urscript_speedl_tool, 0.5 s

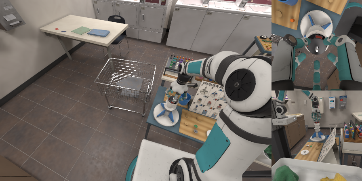R 279 631 443, 1 100 -1, -84 1 -54, 61, tips 0 -38 147, 37 -12 146, 23 31 147, -23 31 146, -37 -12 147. Base. Camera 1644, 0 79 62, 100 0 0

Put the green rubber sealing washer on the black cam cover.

speedl(in_tool([0.111, -0.051, -0.021, 0.01, -0.01, 0.23]), a=5)
rq_move(190)
set_thumb([0.000, 0.014, 0.000])
set_index([-0.017, 0.005, -0.001])
set_middle([-0.012, -0.014, -0.001])
set_ring([0.010, -0.014, -0.001])
set_little([0.015, 0.005, -0.001])
set_base([0.000, 0.000, 0.000])
